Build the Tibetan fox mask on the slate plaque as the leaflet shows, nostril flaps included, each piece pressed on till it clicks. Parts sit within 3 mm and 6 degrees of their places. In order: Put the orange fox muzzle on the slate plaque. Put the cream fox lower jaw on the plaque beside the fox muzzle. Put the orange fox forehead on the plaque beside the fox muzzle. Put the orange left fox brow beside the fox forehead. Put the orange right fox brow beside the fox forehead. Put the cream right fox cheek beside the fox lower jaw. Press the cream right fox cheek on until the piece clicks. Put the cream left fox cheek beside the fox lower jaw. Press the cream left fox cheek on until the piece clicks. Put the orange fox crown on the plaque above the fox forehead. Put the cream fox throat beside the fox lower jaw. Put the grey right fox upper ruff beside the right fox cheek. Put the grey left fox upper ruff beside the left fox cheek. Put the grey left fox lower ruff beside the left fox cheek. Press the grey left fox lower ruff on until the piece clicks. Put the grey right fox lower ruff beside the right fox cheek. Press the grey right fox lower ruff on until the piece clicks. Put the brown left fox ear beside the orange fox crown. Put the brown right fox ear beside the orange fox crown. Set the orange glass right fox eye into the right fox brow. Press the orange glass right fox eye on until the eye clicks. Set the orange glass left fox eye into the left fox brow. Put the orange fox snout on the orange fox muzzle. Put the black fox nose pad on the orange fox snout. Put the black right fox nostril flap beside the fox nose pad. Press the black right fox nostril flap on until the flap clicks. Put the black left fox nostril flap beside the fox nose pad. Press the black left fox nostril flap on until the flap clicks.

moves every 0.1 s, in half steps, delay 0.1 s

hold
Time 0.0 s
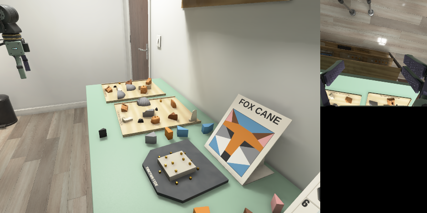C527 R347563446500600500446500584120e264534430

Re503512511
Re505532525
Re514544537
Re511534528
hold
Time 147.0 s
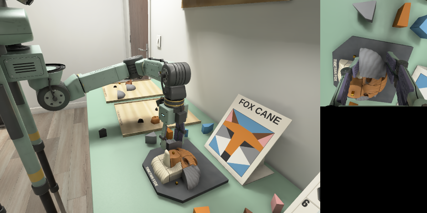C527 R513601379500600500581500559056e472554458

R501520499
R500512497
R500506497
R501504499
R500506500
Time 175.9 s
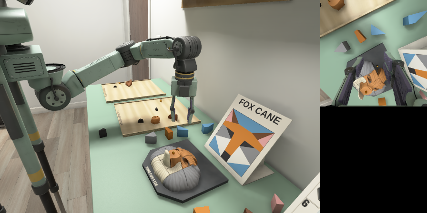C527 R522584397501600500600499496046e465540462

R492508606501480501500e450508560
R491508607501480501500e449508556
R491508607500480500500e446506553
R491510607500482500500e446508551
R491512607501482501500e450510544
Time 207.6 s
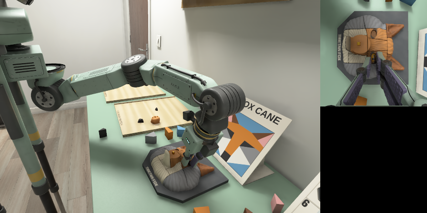C527 R525598353485594530589500545011e481545407

hold
hold
R500500500500502500515
R500500500500502500506
hold
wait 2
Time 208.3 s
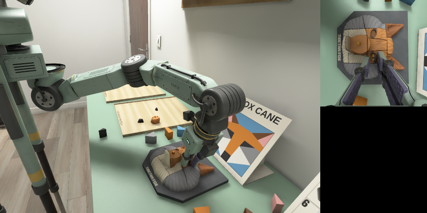C527 R525598353485594531590500544017e481545407

hold
R508496503484498493512
R516492504470498484500
R513498504465498481500
R506506497468500484500e492496581
R503506497479500490500
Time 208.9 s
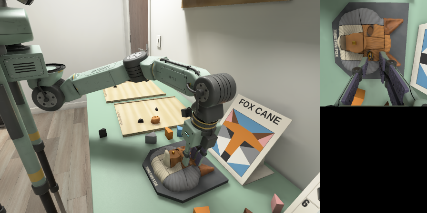C527 R527597354493599514589500545029e481544419

R504502501
R506500503
R506500503
hold
R501500501
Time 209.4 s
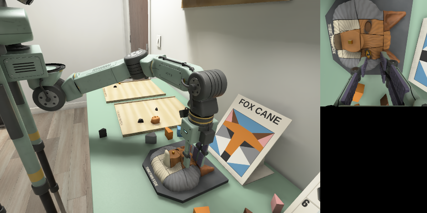C527 R528598353498600505589500545029e480544426

hold
hold
hold
R494492500507500504500
R490484501516500507500
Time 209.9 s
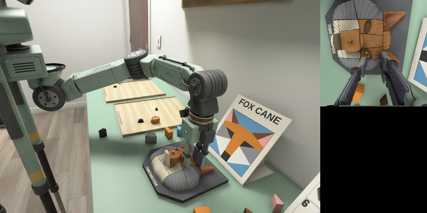C527 R528598354498600505589500545029e480544426

R493486501513500507500
R497494500506500503500
hold
hold
R490504493510500504500
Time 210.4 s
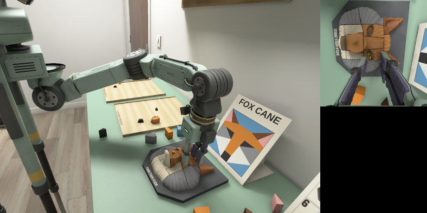C527 R527595354493599513589500545029e481543421

R485506487516500507500
R490506479500500500500
R500506480479500490500
R506506486476500487500e497498545
R506508489483500491500
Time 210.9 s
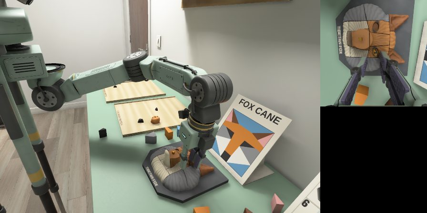C527 R525597350494599512589500545029e481544419

R501508490
R496504496
R494500497
R492500497
hold
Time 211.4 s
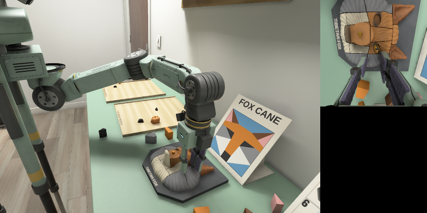C527 R526598348498600505589500545029e481544423

hold
R500502500
hold
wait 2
R499502499
hold
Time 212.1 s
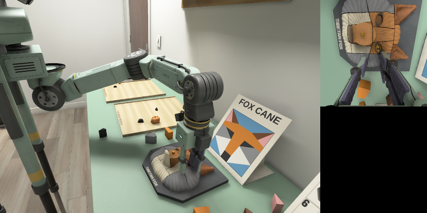C527 R525598348498600505589500545029e481543423

hold
hold
R497500500
hold
hold
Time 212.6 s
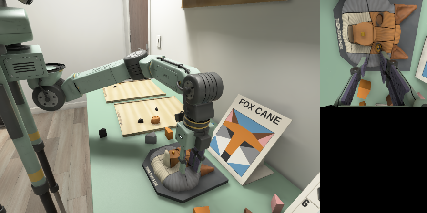C527 R524598348498600505590500545029e481543423

hold
R497502500
hold
hold
hold
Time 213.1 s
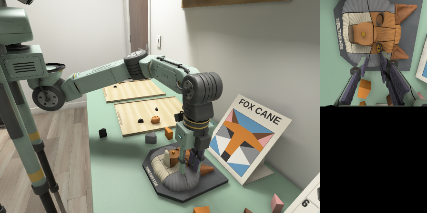C527 R524598348498600505590500545030e481543423

hold
hold
R499494507504500504500
R500486514508500506500
R494486523511500506500
